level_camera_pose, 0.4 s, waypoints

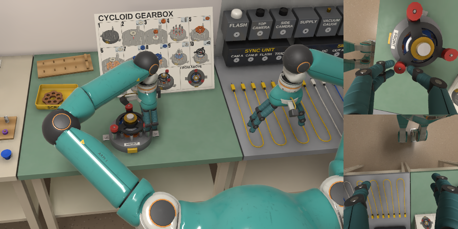R 334 875 817, 0 100 0, -99 0 -13, 126, tips 0 -75 146, 12 74 147, -12 74 147. L -41 989 913, 1 100 -3, -31 3 95, 26, tips 0 22 146, 12 -21 147, -12 -21 147. Base. Camera 1081, 3 72 69, 100 -4 0
R583719454500600500401500487126t500500500i500500500m500500500 L490747478501600497469503595026t500500500i500500500m500500500 B500500500

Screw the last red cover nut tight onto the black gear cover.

L489747478503600499404503529026t500499500
